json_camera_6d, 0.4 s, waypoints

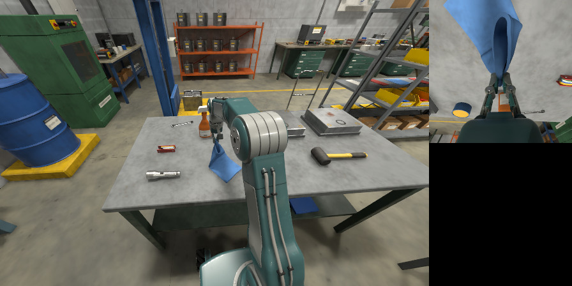R 7 -12 755, 0 74 67, -97 16 -18, 6. Base. Head -8 42. Camera 630, 0 -74 -67
{"arm": {"position": [0.007, -0.012, 0.755], "rotation": [0.237, 0.650, -0.723, -0.972, 0.155, -0.179], "gripper": 0.006}, "base": [0.000, 0.000, 0.000], "head": [-0.140, 0.733]}

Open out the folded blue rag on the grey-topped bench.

{"arm": {"position": [0.008, -0.013, 0.755], "rotation": [0.237, 0.649, -0.722, -0.971, 0.155, -0.179], "gripper": 0.006}, "base": [0.000, 0.000, 0.000], "head": [-0.140, 0.733]}
